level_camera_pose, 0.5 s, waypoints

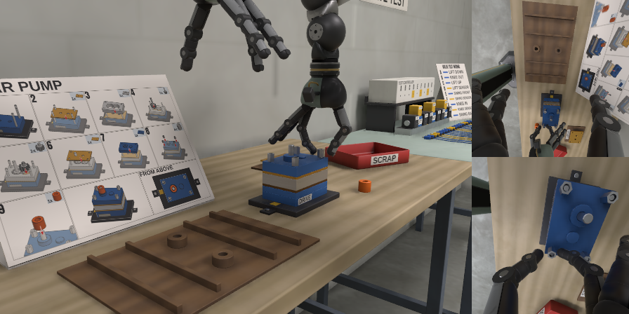R 181 172 881, 0 100 0, -89 0 45, 21, tips 0 -20 145, 23 103 129, 0 19 147, -23 102 129. L -25 -6 665, 0 100 0, -75 0 66, 126, tips 0 76 145, 23 -103 129, 0 -74 147, -23 -103 129. Base. Camera 287, 0 21 98, 100 1 0
R545543470500600500411500545021t500500500i500500500m500500500r500500500 L494499416500600500425500566126t500500500i500500500m500500500r500500500 B500500500

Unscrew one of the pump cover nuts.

R545543470500600500413500549006t500507500m500490497r500501499
